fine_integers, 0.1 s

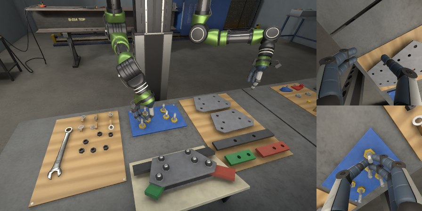R 401 -171 52, 0 -7 -100, -65 -76 5, 0, tips 0 -8 145, 12 14 147, -12 5 145. L 354 450 132, 0 0 -100, 82 -57 0, 55, tips 0 37 146, 12 -36 146, -12 -36 146. Base. Camera 890 -260 537, -74 24 -63, 28 96 4
40080,-17084,5224,28899,-10641,410,0,0,-769,14540,1151,1356,14699,-1151,464,14477,35399,45011,13178,-27851,-14475,55,5537,0,3655,14563,1152,-3592,14639,-1151,-3593,14639,0,0,0

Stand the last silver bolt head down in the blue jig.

40091,-17072,4887,28801,-10808,339,0,0,-360,14386,1151,703,14467,-1151,451,14465,35392,45008,13180,-27848,-14473,51,5499,0,3648,14568,1152,-3557,14635,-1152,-3557,14635,0,-1,0
